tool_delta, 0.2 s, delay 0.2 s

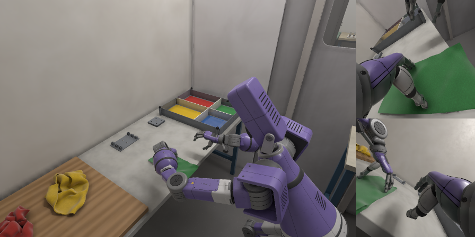R 117 866 1099, -57 77 29, -68 -64 35, 65, tips 15 7 124, 21 87 126, 4 87 125, -13 88 121. L -58 946 1017, 0 100 2, -36 2 -93, 96, tips 15 13 123, 21 -106 124, 4 -106 125, -13 -107 122. Base. Camera 1760, -1 52 85, 100 2 0

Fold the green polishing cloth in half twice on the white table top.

R500500500500500500501t500500500m500500500 L504502502499500500500t500500500i500500500m501501500 B500500500
